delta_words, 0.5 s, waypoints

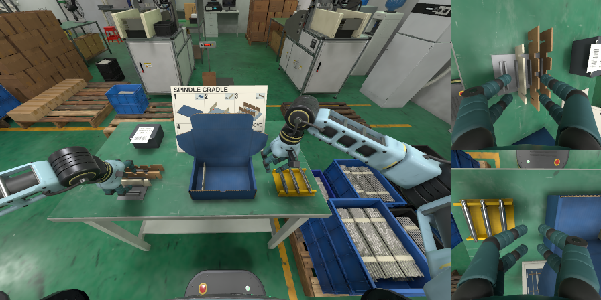R 178 429 322, -5 100 1, -100 -5 -1, 16, tips 19 -5 130, 19 27 131, -19 27 131, -19 -5 129. L -355 460 291, -14 89 43, 4 -43 90, 44, tips 19 30 131, 19 -30 131, -19 -30 131, -19 30 131. Base. Head 0 47. Camera 552, 0 73 68, 100 0 0

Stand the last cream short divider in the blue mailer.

R right 58 down 4 away 2 tipright 3 open 1t500499501i500500500m500500501 L near 1 open 1t500501500i500500500m500499500r500501500 B500500500
